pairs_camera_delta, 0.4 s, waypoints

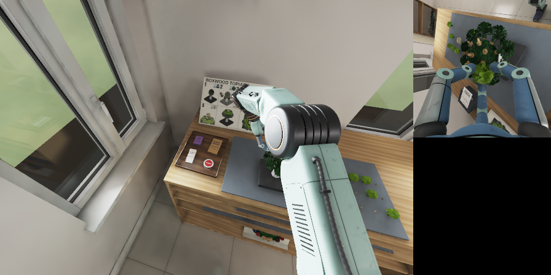R 292 29 720, 61 73 31, -64 21 74, 30, tips 0 -21 147, 21 12 146, -21 13 146. Base. Head 15 48. Camera 1570, 0 -67 -74

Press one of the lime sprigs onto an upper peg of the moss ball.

position x=+5 y=+5 z=+2 grip=-15 thumb thumb_x=+0 thumb_y=+7 thumb_z=-2 index index_x=-8 index_y=-5 index_z=-3 middle middle_x=+8 middle_y=-5 middle_z=-3 | base forward=+0 left=+0 turn_left=+0.0
